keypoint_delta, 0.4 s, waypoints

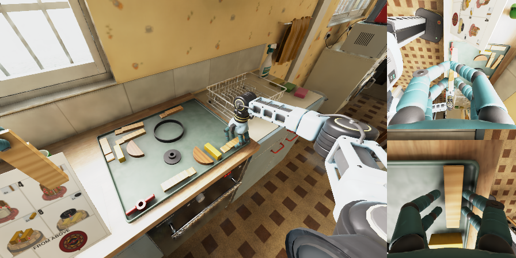R 201 557 501, 1 100 0, 59 0 -81, 38, tips 19 -27 131, 19 27 131, -19 27 131, -19 -27 131. L -286 162 133, 18 98 11, -63 3 78, 0, tips 19 2 130, 19 -7 131, -19 -10 131, -19 10 131. Base. Head -21 44. Camera 1496, 0 69 72, 100 0 0

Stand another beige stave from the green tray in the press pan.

R501508498515499481486500521t500506500i500491500m500494500r500505500 L500500500t499478485i500533475m500535475r500465475 B500500500
